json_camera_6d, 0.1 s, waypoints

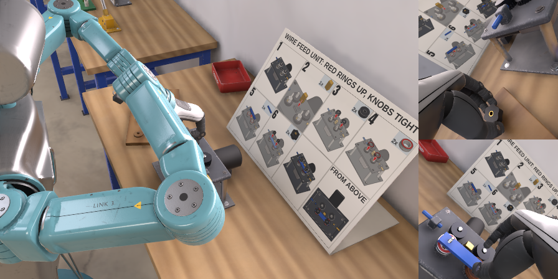R -53 7 923, -1 76 65, 90 -27 34, 17, tips 15 25 124, 15 69 125, 6 43 75. L -131 -36 1181, -2 76 65, -100 -6 5, 25, tips 16 -26 124, 25 -67 125, 6 -66 126. Base. Camera 773, 2 -76 -65
{"right": {"position": [-0.053, 0.007, 0.923], "rotation": [-0.435, -0.592, 0.678, 0.900, -0.274, 0.338], "gripper": 0.017, "thumb": [0.015, 0.025, 0.124], "index": [0.015, 0.069, 0.125], "middle": [0.006, 0.043, 0.075]}, "left": {"position": [-0.131, -0.036, 1.181], "rotation": [-0.075, 0.651, -0.756, -0.997, -0.061, 0.046], "gripper": 0.025, "thumb": [0.016, -0.026, 0.124], "index": [0.025, -0.067, 0.125], "middle": [0.006, -0.066, 0.126]}, "base": [0.000, 0.000, 0.000]}

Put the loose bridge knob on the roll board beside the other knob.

{"right": {"position": [-0.053, 0.007, 0.923], "rotation": [-0.435, -0.592, 0.678, 0.900, -0.274, 0.338], "gripper": 0.017, "thumb": [0.015, 0.024, 0.125], "index": [0.015, 0.069, 0.125], "middle": [0.006, 0.044, 0.074]}, "left": {"position": [-0.131, -0.035, 1.182], "rotation": [-0.067, 0.650, -0.757, -0.998, -0.057, 0.039], "gripper": 0.025, "thumb": [0.016, -0.027, 0.124], "index": [0.024, -0.067, 0.125], "middle": [0.006, -0.065, 0.125]}, "base": [0.000, 0.000, 0.000]}
